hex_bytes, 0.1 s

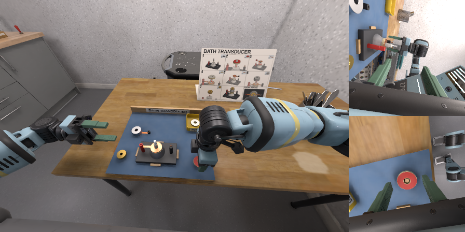R 99 429 185, 0 100 1, -6 1 -100, 64. L -227 327 236, 100 0 -6, 0 -100 -1, 66. Base. Camera 478, 0 72 69, 100 0 0

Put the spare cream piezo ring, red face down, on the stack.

8008008008008008006AD800800800800800800673800800800
